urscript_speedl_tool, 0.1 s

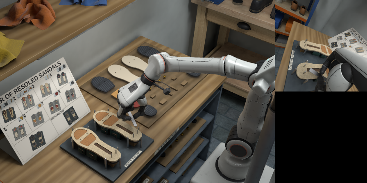R -5 1197 1194, 2 100 2, -94 2 -35, 0, tips 25 51 155, 26 80 157, 9 64 89, -14 61 79, -31 60 72. Base. Camera 2130, 1 66 76, 100 -2 0

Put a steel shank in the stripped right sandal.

speedl(in_tool([0.083, 0.208, -0.003, 0.00, 0.01, -0.69]), a=5)
rq_move(254)
set_thumb([0.000, 0.000, 0.000])
set_index([0.000, 0.000, 0.000])
set_middle([0.000, 0.000, 0.000])
set_ring([0.000, 0.000, 0.000])
set_little([0.000, 0.000, 0.000])
set_base([0.000, 0.000, 0.00])
